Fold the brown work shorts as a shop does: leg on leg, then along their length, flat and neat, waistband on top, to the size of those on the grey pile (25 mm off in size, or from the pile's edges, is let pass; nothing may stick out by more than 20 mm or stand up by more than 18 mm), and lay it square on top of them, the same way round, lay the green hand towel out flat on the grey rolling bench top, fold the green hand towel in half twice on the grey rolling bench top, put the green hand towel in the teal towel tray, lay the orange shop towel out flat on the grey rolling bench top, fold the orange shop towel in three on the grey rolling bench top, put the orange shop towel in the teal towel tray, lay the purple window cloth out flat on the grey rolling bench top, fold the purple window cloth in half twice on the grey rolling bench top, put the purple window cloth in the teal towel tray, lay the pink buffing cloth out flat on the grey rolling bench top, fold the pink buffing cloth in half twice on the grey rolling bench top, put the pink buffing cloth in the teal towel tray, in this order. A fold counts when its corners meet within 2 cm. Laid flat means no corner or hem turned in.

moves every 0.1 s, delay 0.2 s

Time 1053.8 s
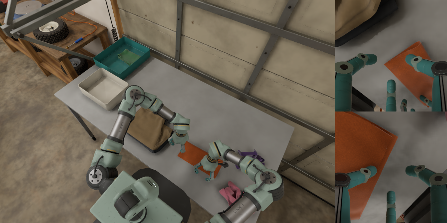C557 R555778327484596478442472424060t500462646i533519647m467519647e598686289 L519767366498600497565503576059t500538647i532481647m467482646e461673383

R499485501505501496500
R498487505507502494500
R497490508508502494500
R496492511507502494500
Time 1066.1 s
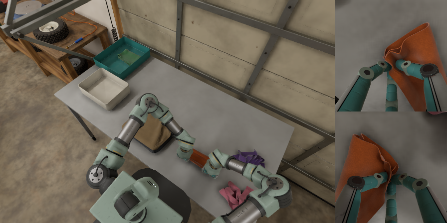C557 R564781329501600501447501415004t500487645i504505645m492505645e601683284 L527781352500600501553499585003t500518646i505499647m496500647e476682379

R501483501 L501483501
R501481503502501499500 L502481502501501499500
R502480504502500499500 L503480503502501499500
R502481504502501499500 L503480505502501498500
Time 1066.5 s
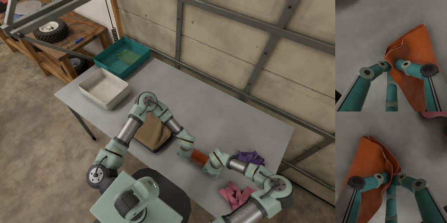C557 R565776330502600503447503416002t500487645i503504644m493505644e601680282 L527776353501600502553497585003t500518646i505499647m496500647e475678379

R503482505502501498500 L504481506502501498500
R503482505 L504482508502501498500
R504483506502500498500 L504484508
R504484505 L504486507502500499500
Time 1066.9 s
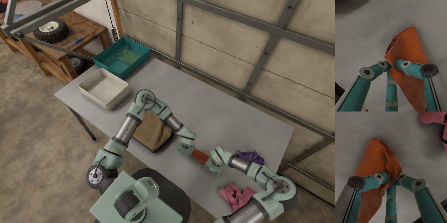C557 R566770332503600505446506416002t500487645i503504644m493505644e601676280 L529770355504600505554494584003t500518646i505499647m496500647e473673378

R503488504501501499500 L503488505
R501491503 L503491503
R500495502 L501494501501501499500
hold
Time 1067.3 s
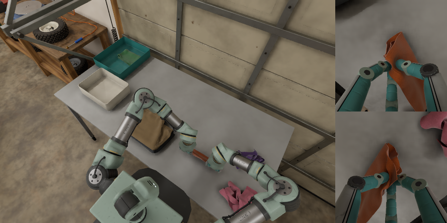C557 R567765334505600507445508417002t500487645i503504644m493505644e600673279 L531766358504600506554492584003t500518646i505499647m496500647e472670378

L499498500
R499499499501500500500
hold
L499499499
